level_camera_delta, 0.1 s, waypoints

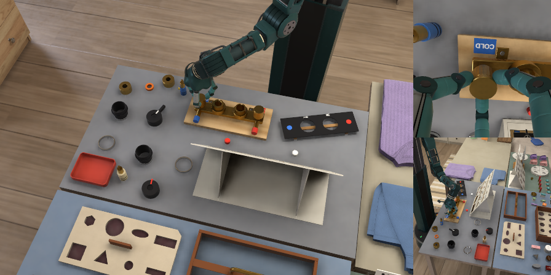R -66 1246 934, 0 100 0, 76 0 -66, 29, tips 0 -22 151, 21 12 152, -20 11 151. Base. Camera 1321, -3 85 53, 100 3 0

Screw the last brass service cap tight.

R501499498500525499486t500510496i485491493m514492493 B500500500
